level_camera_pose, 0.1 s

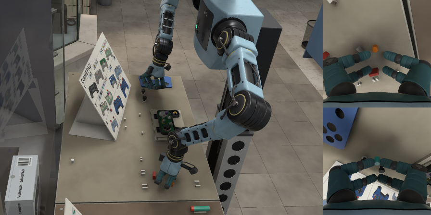R 73 1030 1565, -17 97 -17, 69 0 -72, 7, tips 19 -12 109, 19 12 109, -19 8 107, -19 -8 106. L 146 1059 1015, -10 99 4, -39 0 -92, 22, tips 19 19 109, 19 -19 109, -19 -19 109, -19 19 109. Base. Camera 1069, 7 58 81, 99 -12 0
R518758641483597483569500428007t500500500i500500500m500500500r500500500 L536765504490599504461500408022t500500500i500500500m500500500r500500500 B500500500

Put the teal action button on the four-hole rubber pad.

R521757626480597486559500419000t500503499i500496498m500501500 L537765504490599504461500408021
